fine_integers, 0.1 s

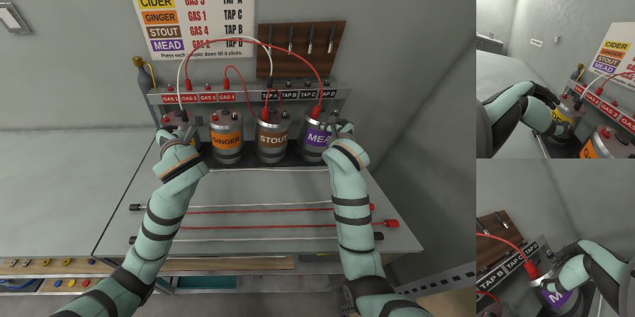R 666 -309 225, 92 28 -27, 29 -96 1, 34, tips 13 17 105, 17 63 105, 3 63 105. L 584 117 267, 90 -22 -38, -25 -97 -5, 34, tips 13 -16 104, 18 -63 105, 3 -63 105. Base. Head 0 32. Camera 195 -39 539, 72 2 -70, 0 -100 -3
66622,-30914,22484,-23531,-3632,-17808,3357,1316,1683,10458,1748,6294,10521,340,6305,10495,58402,11717,26678,25056,-3708,16878,3422,1252,-1608,10419,1770,-6285,10523,334,-6295,10520,0,0,0,-9,5575

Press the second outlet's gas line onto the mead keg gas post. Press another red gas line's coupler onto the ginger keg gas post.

65951,-31151,22562,-24008,-4788,-17134,3448,1309,1562,10454,1751,6275,10522,337,6293,10498,57824,13370,24538,25538,-4797,16166,3482,1253,-1524,10420,1769,-6318,10573,331,-6277,10505,13,-3,0,-9,5577
